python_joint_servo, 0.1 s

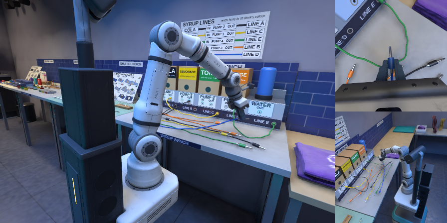R joints 22 6 113 -2 31 16, 550 -205 106, 46 -21 -86, -57 -81 -10, 14. Torso joints 331. Base. Camera -331 -458 348, 72 64 -27, 67 -74 4
arm.servo_j([0.387, 0.099, 1.977, -0.043, 0.539, 0.282])
arm.gripper.move(0.014)
torso.move(0.331)
base.move(0.000, 0.000, 0.000)

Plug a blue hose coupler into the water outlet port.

arm.servo_j([0.411, 0.173, 1.856, 0.104, 0.590, -0.015])
arm.gripper.move(0.000)
